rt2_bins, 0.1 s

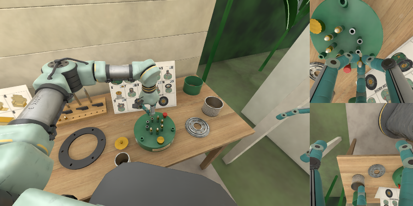R 378 -402 297, 0 0 -100, 1 100 0, 142, tips 0 -82 147, 71 41 147, -71 41 147. L 508 122 144, -1 1 -100, -4 100 1, 7, tips 0 9 146, 11 -6 146, -11 -7 146. Base. Camera 105 13 640, 68 14 -72, 20 -98 0

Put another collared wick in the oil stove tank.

0 128 128 128 128 128 128 0 128 128 128 128 128 128 128 128 128 128 127 126 128 128 128 255 128 128 128 128 128 128 128 128 128 128 128 128
